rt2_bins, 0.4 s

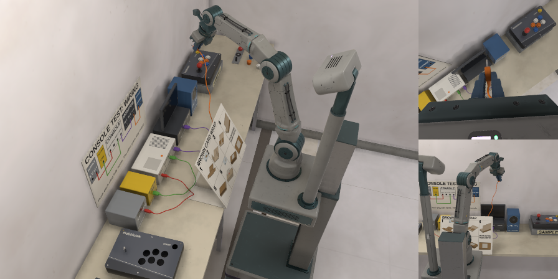R 580 -230 528, 41 -21 -89, -47 -88 0, 11. Base. Camera 28 1195 1505, 22 -66 -72, -94 -33 1

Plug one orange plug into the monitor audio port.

0 126 77 125 123 119 141 243 128 128 128
